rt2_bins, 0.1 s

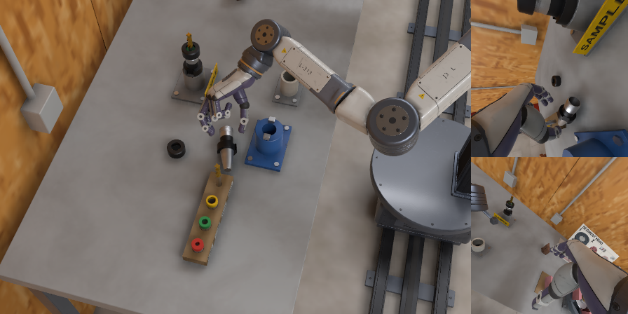R 449 37 298, 0 0 -100, 100 0 0, 96, tips 15 -12 123, 21 106 124, 4 106 125, -13 107 122, -28 104 102. L 606 458 74, -20 63 -75, -96 -29 1, 52, tips 15 -13 124, 24 -80 125, 6 -81 125, -10 -40 66, -21 -39 59. Camera 366 1176 1184, 15 -50 -85, -97 -26 -2

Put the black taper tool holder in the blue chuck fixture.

0 128 128 128 128 128 128 0 128 128 128 128 128 128 128 128 128 128 128 128 128 128 128 129 127 121 132 129 128 134 128 126 128 128 130 128 128 129 128 128 128 128 128 128 128
